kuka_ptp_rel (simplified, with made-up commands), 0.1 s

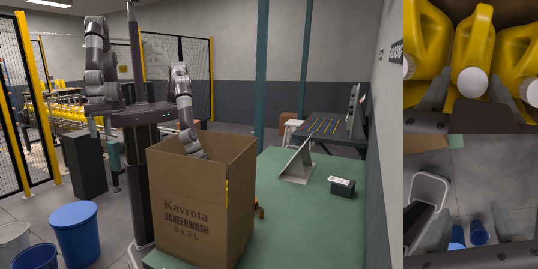R joints 22 1 20 127 1 23 127, 336 -300 542, 13 -5 -99, 50 -86 11, 60. L joints -21 55 45 46 -50 25 94, 577 71 304, 38 21 -90, 49 -87 0, 60. Torso joints 980. Base. Camera 1368 -425 806, -82 49 -29, 52 85 -3

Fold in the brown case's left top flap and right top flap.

R: PTP_REL {A1 -0.34, A2 -0.63, A3 -0.40, A4 0.09, A5 -0.31, A6 0.69, A7 -3.92}
L: PTP_REL {A1 -0.09, A2 -2.41, A3 0.52, A4 1.64, A5 0.40, A6 0.20, A7 -0.36}
